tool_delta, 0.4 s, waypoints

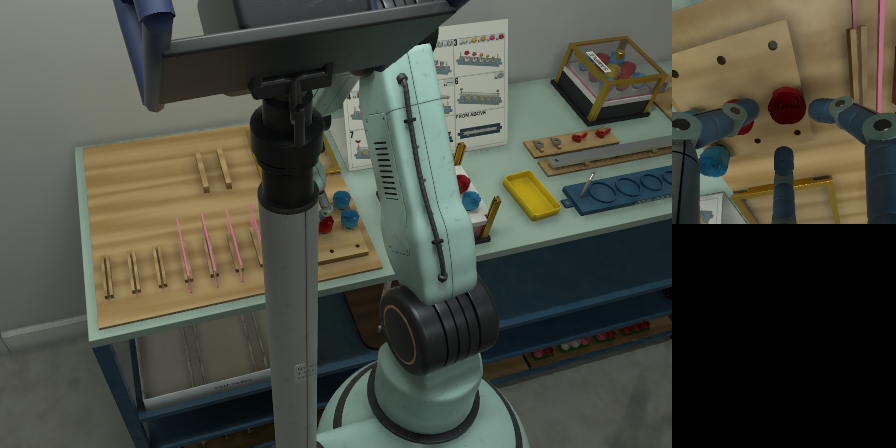R -4 938 838, 1 100 0, -89 1 46, 46, tips 0 -31 147, 27 16 147, -27 16 147. Base. Camera 1030, 5 75 66, 100 -7 0

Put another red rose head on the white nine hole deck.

R499502543499500500501t500500500i500500500m500500500 B500500500
